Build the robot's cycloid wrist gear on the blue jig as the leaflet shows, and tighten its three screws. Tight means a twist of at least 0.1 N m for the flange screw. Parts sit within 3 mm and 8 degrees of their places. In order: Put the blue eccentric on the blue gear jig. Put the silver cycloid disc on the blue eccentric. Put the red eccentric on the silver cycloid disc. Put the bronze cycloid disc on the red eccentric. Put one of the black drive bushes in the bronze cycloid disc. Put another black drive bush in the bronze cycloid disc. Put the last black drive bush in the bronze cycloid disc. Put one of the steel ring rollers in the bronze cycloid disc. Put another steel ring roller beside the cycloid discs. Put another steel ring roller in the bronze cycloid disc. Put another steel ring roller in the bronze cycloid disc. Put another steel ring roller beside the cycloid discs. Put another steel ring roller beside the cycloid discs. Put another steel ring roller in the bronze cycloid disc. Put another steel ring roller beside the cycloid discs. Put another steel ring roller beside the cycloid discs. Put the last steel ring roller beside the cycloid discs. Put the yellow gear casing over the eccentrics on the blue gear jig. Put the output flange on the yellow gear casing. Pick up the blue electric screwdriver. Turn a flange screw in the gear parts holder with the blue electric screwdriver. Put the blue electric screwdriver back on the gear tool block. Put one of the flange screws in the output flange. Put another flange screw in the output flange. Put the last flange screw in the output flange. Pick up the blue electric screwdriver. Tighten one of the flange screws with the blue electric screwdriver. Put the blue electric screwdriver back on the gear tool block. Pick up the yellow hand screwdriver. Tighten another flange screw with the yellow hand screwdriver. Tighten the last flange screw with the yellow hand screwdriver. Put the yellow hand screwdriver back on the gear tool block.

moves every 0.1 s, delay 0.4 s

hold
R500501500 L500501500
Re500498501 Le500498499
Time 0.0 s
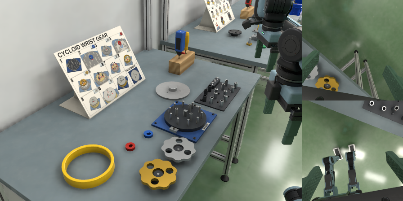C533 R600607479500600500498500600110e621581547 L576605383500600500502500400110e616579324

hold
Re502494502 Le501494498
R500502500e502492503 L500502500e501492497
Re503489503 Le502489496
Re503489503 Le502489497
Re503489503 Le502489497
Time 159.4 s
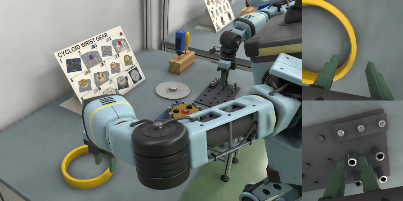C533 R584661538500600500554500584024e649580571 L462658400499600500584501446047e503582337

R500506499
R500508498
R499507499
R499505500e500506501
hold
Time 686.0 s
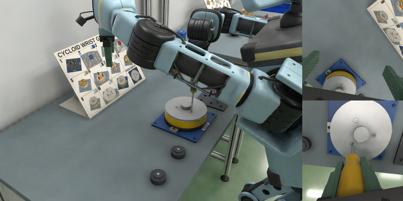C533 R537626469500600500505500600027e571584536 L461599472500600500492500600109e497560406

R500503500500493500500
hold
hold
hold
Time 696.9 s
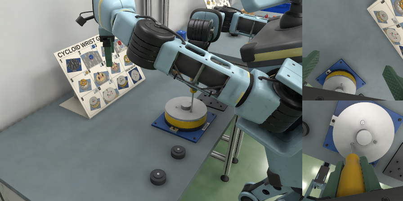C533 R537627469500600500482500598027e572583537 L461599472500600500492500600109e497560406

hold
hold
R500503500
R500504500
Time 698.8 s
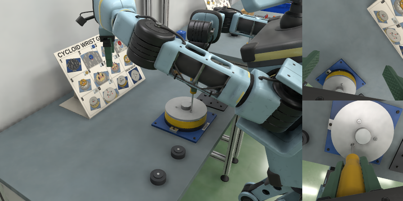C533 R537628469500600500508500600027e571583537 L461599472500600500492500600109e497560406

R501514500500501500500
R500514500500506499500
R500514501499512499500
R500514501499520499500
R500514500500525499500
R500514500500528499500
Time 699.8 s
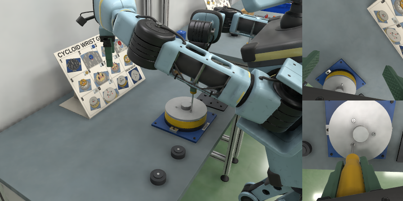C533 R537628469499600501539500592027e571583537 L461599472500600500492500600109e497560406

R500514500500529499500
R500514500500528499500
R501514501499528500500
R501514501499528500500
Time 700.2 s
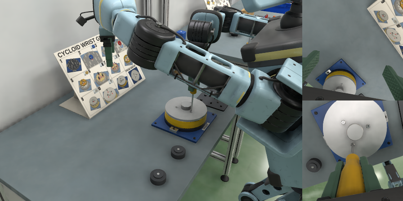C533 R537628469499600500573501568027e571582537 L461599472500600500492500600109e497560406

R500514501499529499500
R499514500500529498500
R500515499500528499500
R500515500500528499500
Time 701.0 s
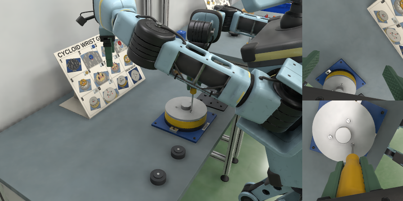C533 R537628468499600501600501492027e571581537 L461599472500600500492500600109e497560406

R500515500500528499500
R500514500500528499500
R500514501499529499500
R500515501499529499500
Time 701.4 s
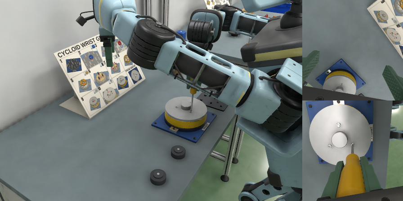C533 R536628469499600500587501451027e572581537 L461599472500600500492500600109e497560406

R500515501499528499500
R499514500500528499500
R499514500500529499500
R501515500500529500500
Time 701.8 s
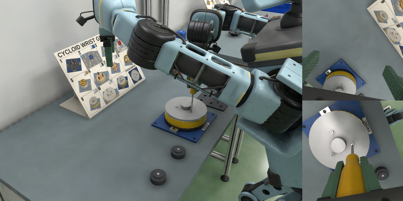C533 R536628469499600501560501420027e572580537 L461599472500600500492500600109e497560406

R501515501499528500500
R499514501499528499500
R500514501499528499500
R499515500500528499500
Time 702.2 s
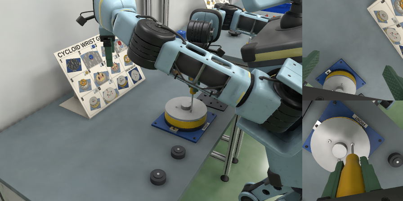C533 R536628469500600501522501402027e572579536 L461599472500600500492500600109e497560406

R499515500500529499500
R501515501499529500500
R501515501499529500500
R500515501499529499500
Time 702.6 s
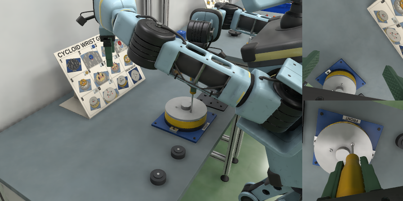C533 R536628469499600501481501402027e572579537 L461599472500600500492500600109e497560406

R500514500500528499500
R500515500500528499500
R500515501499528499500
R501514501499529500500
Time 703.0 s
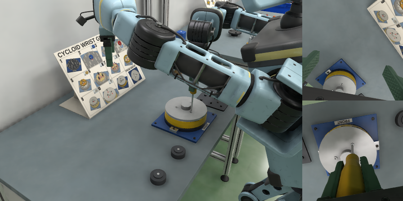C533 R536628469499600501443500418027e572578537 L461599472500600500492500600109e497560406

R501515501499528500500
R500515500500519499500
R499515500500510498500
R500515500500506499500
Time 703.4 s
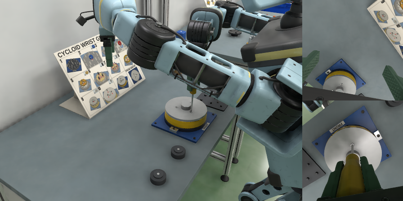C533 R536628469499600501415500448027e572577537 L461599472500600500492500600109e497560406

R500515501499505499500
R500514501499505499500
R500514501499505499500
hold
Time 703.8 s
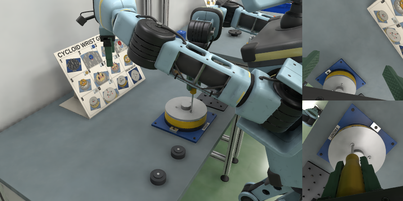C533 R536628469499600501405500470027e572576537 L461599472500600500492500600109e497560406

hold
R500508501
R499502500500499499500
R499499500500495499500
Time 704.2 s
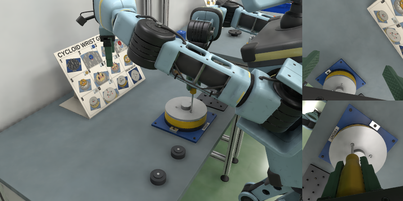C533 R536628469499600500403499477027e572576537 L461599472500600500492500600109e497560406

R500497500500490500500
R501497500500484501500
R500499500500477500500
R500501500500465500500
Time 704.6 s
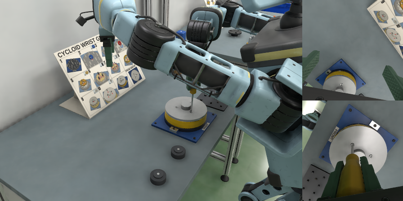C533 R536628469500600500403500475027e572577537 L461599472500600500492500600109e497560406

R500501499500455500500
R500501500500451500500
R500500500500451500500
R500500500500451500500
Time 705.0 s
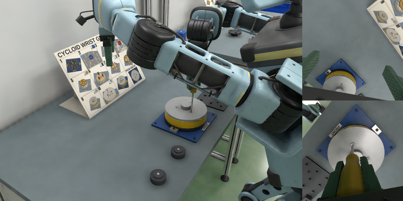C533 R536627469500600500415500448027e572577537 L461599472500600500492500600109e497559406

R500500500500450500500
R500501500500450500500
R500501499500450500500
R500501498501450500500
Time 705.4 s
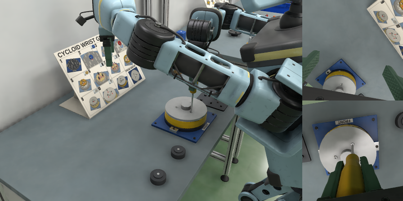C533 R536627469499600500471500404027e572580537 L461599472500600500492500600109e497559406

R501500499501450500500
R500500500500450499500
R500501500500452499500
R501501500500461500500
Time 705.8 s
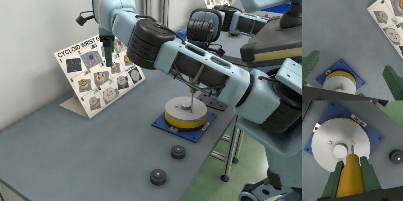C533 R536627469499600500544500410027e571582537 L461599472500600500492500600109e497559406

R500500499500471500500
R500501499500480500500
R501503499500486500500
R501503500500493500500
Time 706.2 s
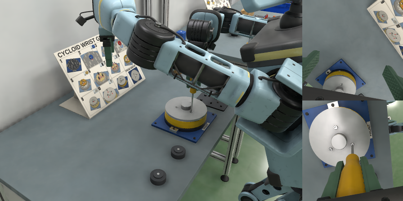C533 R536627469500600500592500461027e571584536 L461599472500600500492500600109e497560406

R500502500
hold
hold
hold
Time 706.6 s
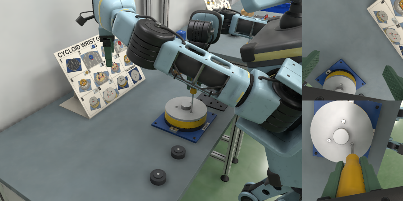C533 R537628468499600501599501488027e571585536 L461599472500600500492500600109e497560406

R500503500
R500505500
hold
R500505499
R500506499
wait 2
R500508500
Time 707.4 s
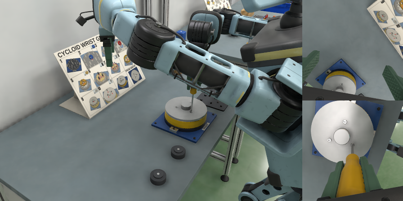C533 R537628468499600501599501488027e571585536 L461599472500600500492500600109e497560406

R500510500
R500513500
R500515500
R500517500499500499500
hold
R500518500499502499500
R500518500499507499500
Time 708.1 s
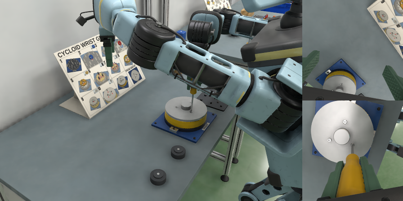C533 R537628468499600501599501488027e571585536 L461599472500600500492500600109e497560406

R500518500499510499500
R500517500499511499500
R500517500499511499500
R500518500499511499500
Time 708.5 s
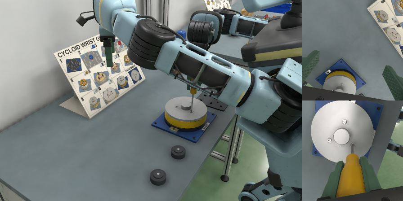C533 R537628468499600501599501485027e571585536 L461599472500600500492500600109e497560406

R500518500499511499500
R500517500499511499500
R500518500499511499500
R500518500499511499500
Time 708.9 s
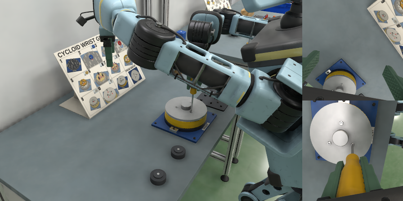C533 R537628468499600501595501469027e571585536 L461599472500600500492500600109e497560406

R500518500499510499500
R499500500500500500500
hold
R499501501 L499500500
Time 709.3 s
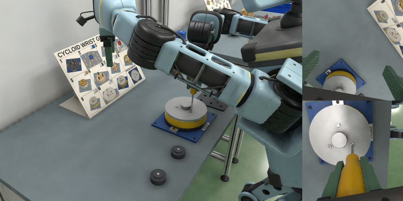C533 R537628468499600501589502455027e571585536 L461599472500600500492500600109e497560406

hold
hold
hold
R499502500
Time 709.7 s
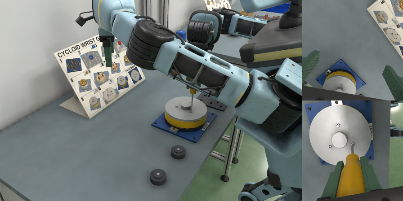C533 R536628468499600501590501456027e571585536 L461599472500600500492500600109e497560406

R499505500
R499508500
R499511500
R499514501
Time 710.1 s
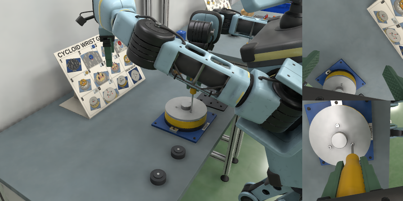C533 R536628468499600501589501455027e571585536 L461599472500600500492500600109e497560406

R499516501
hold
R499517501
R499517500500502500500
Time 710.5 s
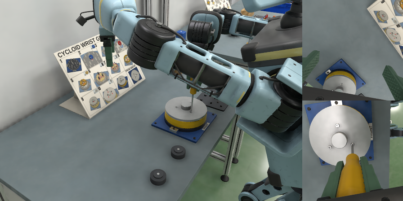C533 R536628468499600501589502455027e571584536 L461599472500600500492500600109e497560406

R499517500500503500500
R499517502499504500500
R499517502499505500500
R499517500500505500500
R499517500
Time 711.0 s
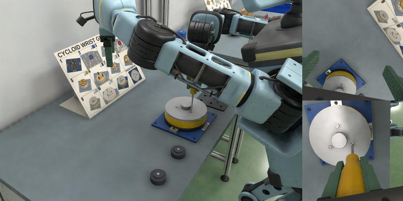C533 R537628468499600502589502454027e571584536 L461599472500600500492500600109e497560406

R498517501500502499500
R498516502499503499500
R499517502499503500500
R499500501500499500500
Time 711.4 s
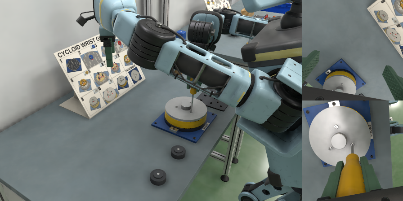C533 R537628468498600502586502449027e571584536 L461599472500600500492500600109e497560406

hold
R498501500 L499500500
hold
hold
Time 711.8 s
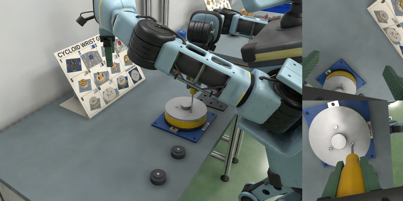C533 R536628468499600501586501449027e571585536 L461599472500600500492500600109e497560406

R499499500
R500495500500501501500
R500487500500505501500e502484501
R500480503499510500500e504474502
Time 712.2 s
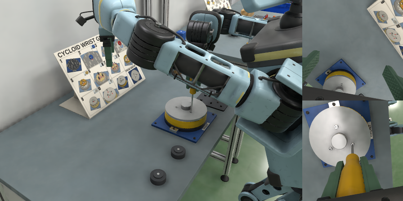C533 R536628468500600502586501449027e570584536 L461599472500600500492500600109e497560405

R502477508499514500500
R505479515499517500500
R507485524499519500500
R508493530499520500500
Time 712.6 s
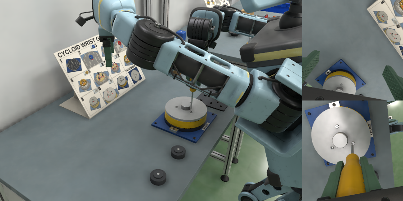C533 R536623469499600501582502443027e571578536 L461599472500600500492500600109e497560406

R509498533500520500500
R509499535500519499500
R509499536500519499500
R510499536500519500500
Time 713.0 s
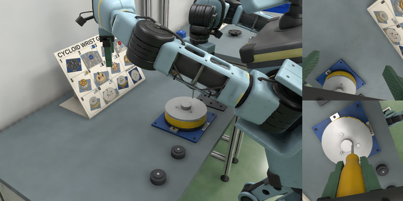C533 R539616478498600500563501422027e578574544 L461599472500600500492500600109e497560405

R510499536500519500500
R510499536500519500500e529498519
R510500536500519500500
R509501536500519500500
